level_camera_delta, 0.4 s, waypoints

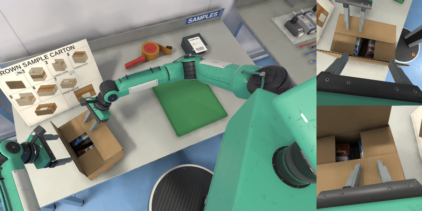R -243 929 380, -49 78 -39, -62 0 78, 40. L -306 838 240, 46 82 35, 62 -1 -79, 100. Base. Camera 1051, 7 88 46, 100 -7 0

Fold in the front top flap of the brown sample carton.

R501503501501500499501 L501504501 B500500500
